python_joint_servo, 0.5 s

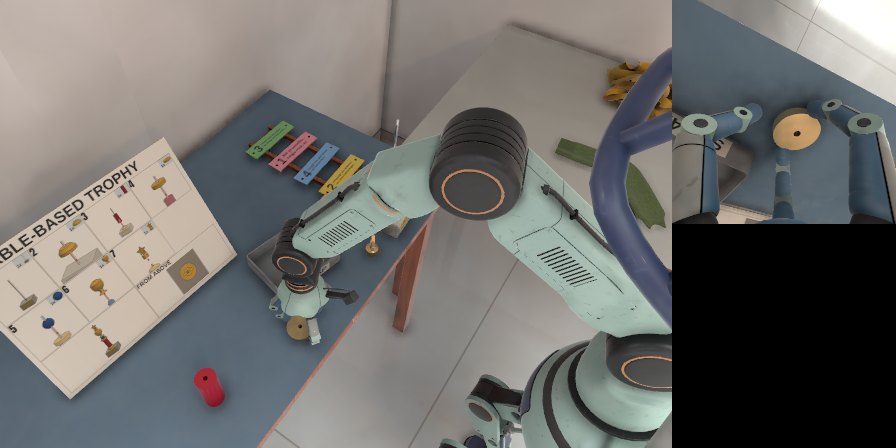R joints -18 37 98 -5 36 -65, 469 162 19, 0 0 -100, 6 100 0, 56, tips 0 -35 146, 33 17 146, -33 17 146. Torso joints 230. Base. Camera 131 526 976, 36 -49 -79, -81 -59 0
arm.servo_j([-0.313, 0.638, 1.711, -0.087, 0.635, -1.127])
arm.gripper.move(0.056)
arm.move_thumb(0.000, -0.035, 0.146)
arm.move_index(0.033, 0.017, 0.146)
arm.move_middle(-0.033, 0.017, 0.146)
torso.move(0.230)
base.move(0.000, 0.000, 0.000)

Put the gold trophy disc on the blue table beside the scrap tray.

arm.servo_j([-0.313, 0.648, 1.708, -0.089, 0.628, -1.131])
arm.gripper.move(0.077)
arm.move_thumb(0.000, -0.045, 0.146)
arm.move_index(0.041, 0.024, 0.146)
arm.move_middle(-0.041, 0.024, 0.146)
